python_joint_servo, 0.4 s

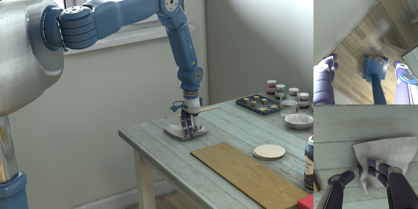R joints 103 28 79 -4 -20 -68, 530 -405 18, 5 5 -100, 70 71 7, 8, tips 0 -13 145, 12 12 146, -12 12 146. L joints 128 0 67 0 -60 90, 658 226 307, 0 0 -100, 0 -100 0, 126, tips 0 75 145, 12 -74 147, -12 -74 147. Torso joints 808. Camera -1117 -874 759, 88 32 -34, 31 -95 -8
right.servo_j([1.789, 0.484, 1.380, -0.075, -0.344, -1.195])
right.gripper.move(0.008)
right.move_thumb(0.000, -0.013, 0.145)
right.move_index(0.012, 0.012, 0.146)
right.move_middle(-0.012, 0.012, 0.146)
left.servo_j([2.231, 0.000, 1.174, -0.002, -1.040, 1.573])
left.gripper.move(0.126)
left.move_thumb(0.000, 0.075, 0.145)
left.move_index(0.012, -0.074, 0.147)
left.move_middle(-0.012, -0.074, 0.147)
torso.move(0.808)

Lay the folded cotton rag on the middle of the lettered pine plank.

right.servo_j([1.777, 0.487, 1.368, 0.006, -0.342, -1.277])
right.gripper.move(0.000)
right.move_thumb(0.000, -0.007, 0.146)
right.move_index(0.012, 0.007, 0.147)
right.move_middle(-0.012, 0.006, 0.147)
left.servo_j([2.225, -0.002, 1.164, -0.001, -1.046, 1.574])
